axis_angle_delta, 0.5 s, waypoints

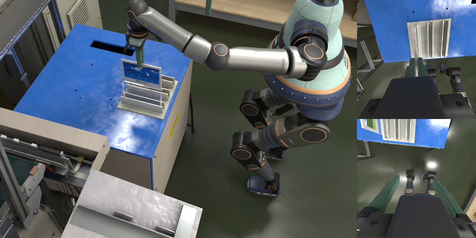R 403 81 413, 0 0 -100, 0 -100 0, 80. L 598 285 256, 0 0 -100, 1 -100 0, 6. Camera 242 1138 1172, 14 -58 -81, -96 -28 4

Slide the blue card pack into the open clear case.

left position: 0.3 0.1 -0.8; rotation: -0.03 0.00 -1.00 0.5; gripper: 0.0
